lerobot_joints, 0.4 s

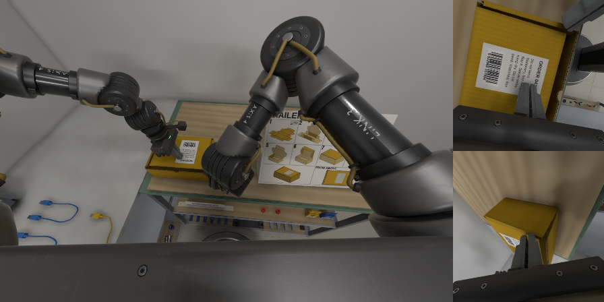R joints 103 -16 -122 130 -68 -55 -38, 407 60 111, 57 42 -70, -79 7 -61, 2. L joints 108 34 -124 117 -47 7 -104, 459 180 106, -3 -26 -96, -100 9 1, 1. Torso joints 719. Base. Head -1 54. Camera 120 -1 605, 58 -1 -81, -2 -100 0
{"right_j1.pos": 103.5, "right_j2.pos": -15.9, "right_j3.pos": -122.3, "right_j4.pos": 129.9, "right_j5.pos": -68.1, "right_j6.pos": -55.3, "right_j7.pos": -37.6, "right_grip.pos": 2, "left_j1.pos": 107.8, "left_j2.pos": 33.7, "left_j3.pos": -124.3, "left_j4.pos": 117.2, "left_j5.pos": -47.2, "left_j6.pos": 7.2, "left_j7.pos": -104.3, "left_grip.pos": 1, "t1.pos": 719.3, "forward.pos": 0.0, "left.pos": 0.0, "turn_left.pos": 0.0, "pan.pos": -1.1, "tilt.pos": 54.5}

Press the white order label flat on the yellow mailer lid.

{"right_j1.pos": 102.6, "right_j2.pos": -15.0, "right_j3.pos": -122.2, "right_j4.pos": 129.2, "right_j5.pos": -67.0, "right_j6.pos": -55.0, "right_j7.pos": -40.1, "right_grip.pos": 6, "left_j1.pos": 106.3, "left_j2.pos": 28.2, "left_j3.pos": -122.1, "left_j4.pos": 115.8, "left_j5.pos": -47.4, "left_j6.pos": 6.3, "left_j7.pos": -99.8, "left_grip.pos": 5, "t1.pos": 718.6, "forward.pos": 0.0, "left.pos": 0.0, "turn_left.pos": 0.0, "pan.pos": -1.1, "tilt.pos": 54.5}
